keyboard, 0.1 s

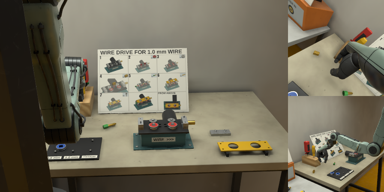R -305 617 1221, 1 100 -1, -23 1 97, 14, tips 19 33 149, 20 80 150, 8 52 90, -13 48 79. Base. Camera 699, 0 42 91, 100 1 0

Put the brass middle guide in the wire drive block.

> a19 f3 w5 q4
